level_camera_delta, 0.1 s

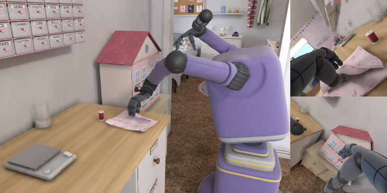R 235 204 1416, 0 100 0, -93 0 37, 83, tips 17 -11 104, 26 92 107, 7 92 107. L -55 466 1076, -19 90 -39, 41 43 80, 27, tips 17 -17 106, 26 -60 108, 7 -60 108. Camera 507, 0 33 94, 100 1 0

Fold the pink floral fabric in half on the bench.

R500500500500500500500 L502497503500500500523t500510500i500487499m500487499
